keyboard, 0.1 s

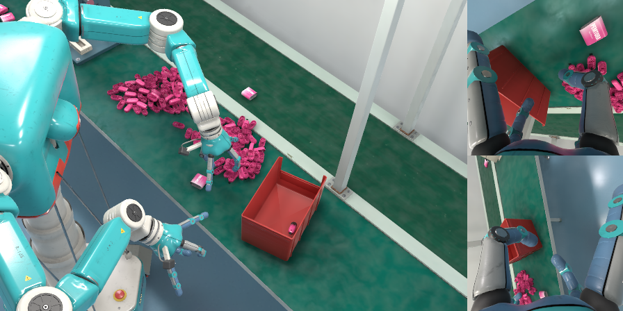R -49 1188 671, 71 70 -1, -64 66 40, 30, tips 0 -22 111, 96 0 108, 0 22 111, -96 0 108. L 12 1230 972, 26 96 -12, -88 29 37, 53, tips 0 33 123, 94 0 111, 0 -33 123, -96 0 109. Camera 1376, 3 77 63, 100 -3 0

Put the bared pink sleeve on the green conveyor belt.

R> x1 L> a12 f17 w9 i2 j3
